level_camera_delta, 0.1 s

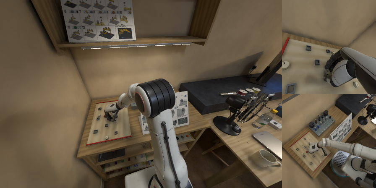R -254 692 531, -5 100 -2, -92 -4 39, 18, tips 21 47 177, 34 86 178, 9 86 178, -14 58 88, -30 57 79. Base. Camera 1545, 0 61 79, 100 0 0

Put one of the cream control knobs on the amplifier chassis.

R500499500500500500483t501517495i498492498m499492497r500501497l500500498 B500500500
